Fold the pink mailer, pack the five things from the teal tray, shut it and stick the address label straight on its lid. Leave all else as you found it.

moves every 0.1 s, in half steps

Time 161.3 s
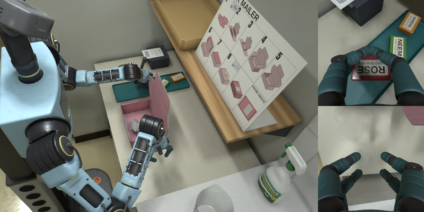C551 R510740381516598507590482539034t518475631i519525631m481525631r481475631e472714312 L495754506530571563590499457000t519503630i519493630m481458631r481543631e402727468

L477412492500508500500e488494521
L440410483500518500500
L404440468500528500500
L392470443500534500500e367484510
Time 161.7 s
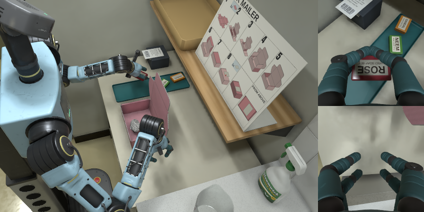C551 R510740381516598507590483539034t518475631i519525631m481525631r481475631e472713312 L485741502538571559585499447000t519503630i519493630m481458631r481543631e393726471

L404488417500536500500e375478503
L446496390500538500500e420484496
L488496375502536501500e471498486
L525494368501536503500e517512482
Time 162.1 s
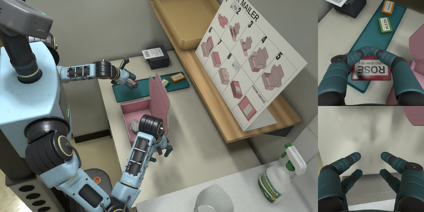C551 R510740381516598507590482539034t518475631i519525631m481525631r481475631e472714312 L478740483550571550572499430000t519503630i519493630m481458631r481543631e377723471

L546492369499536502500e544518477
L557492370498538499500e558522474
L560494372498538499500e565522471
L563502371498538499500e568520468
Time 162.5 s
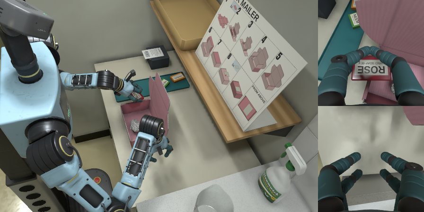C551 R510740381516598507590482539034t518475631i519525631m481525631r481475631e472714312 L488739461559571539556499417000t519503630i519493630m481458631r481543631e386727466

L563512371498538499500e565514466
L560536382500538500500
L551564400498536499500
L537598431498526499500
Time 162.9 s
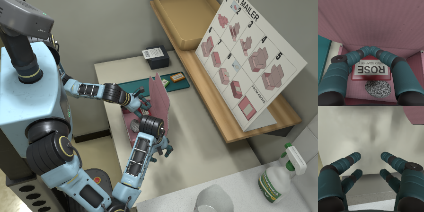C551 R510740381516598507590482539034t518475631i519525631m481525631r481475631e472713312 L498747442565571526538500407000t519503630i519493630m481458631r481543631e395729461

L522616462498516499500e496500498
L509606482
L501580494
L497554496
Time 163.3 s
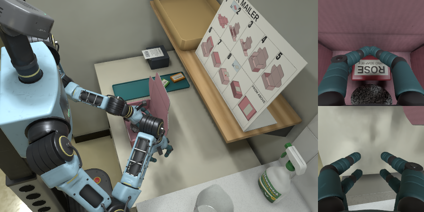C551 R510740381516598507590482539034t518475631i519525631m481525631r481475631e472713312 L501763439566571523534500406000t519503630i519493630m481458631r481543631e394729460

L496536498
L498520499
hold
hold
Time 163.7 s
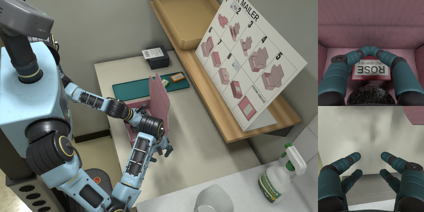C551 R510740381516598507590482539034t518475631i519525631m481525631r481475631e472713312 L501767438566571523533499406000t519503630i519493630m481458631r481543631e394729460

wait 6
Lt500490494i500518490m500524497r500476497
Lt500508501i500499499m500513500r500486500
Lt500530504i500470503m500498501r500501501
Lt500542502i500461502m500491500r500508500
Lt500535501i500459501m500491500r500508500
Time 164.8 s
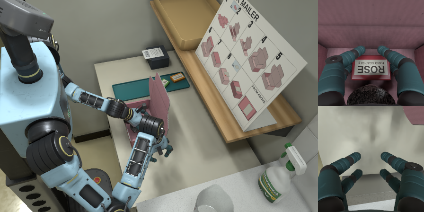C551 R510740381516598507590482539034t518475631i519525631m481525631r481475631e472713312 L501767438566571523533499406036t519527634i519474633m481455632r481545632e394729460

Lt500524497i500474498m500491499r500508499
Lm500496500r500503500
Lm500499500r500501500
Li500498499m500501500
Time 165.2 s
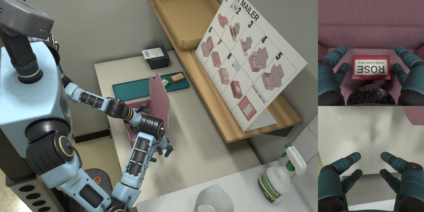C551 R510740381516598507590482539034t518475631i519525631m481525631r481475631e472713312 L501767438566571523533499406085t519551631i519449631m481448631r481552631e394729460

hold
hold
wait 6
L496476500
L492448503
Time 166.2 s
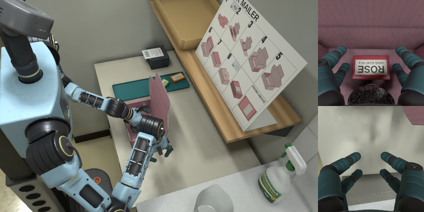C551 R510740381516598507590482539034t518475631i519525631m481525631r481475631e472713312 L500765438566571523533499406086t519551631i519449631m481449631r481552631e394729460

L485412513500504500500e500496524
L477394531499510502500t500503500i500498500m500497500r500502500e494490546
L460404565499520502500e471476579
L446428596500528504500t500502500m500498500e444454610
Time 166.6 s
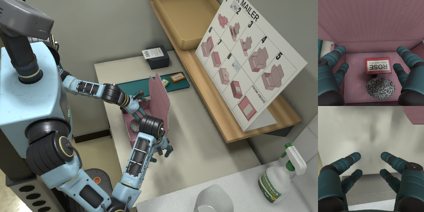C551 R510740381516598507590482539034t518475631i519525631m481525631r481475631e472713312 L496749445567572517526499404090t519553631i519448631m481447631r481553631e392727466

L435458620500534504500e419426634
L432478630500536504500i500499500e406396644
L431494633500536504500e405366641
L434502635500536504500e418336632
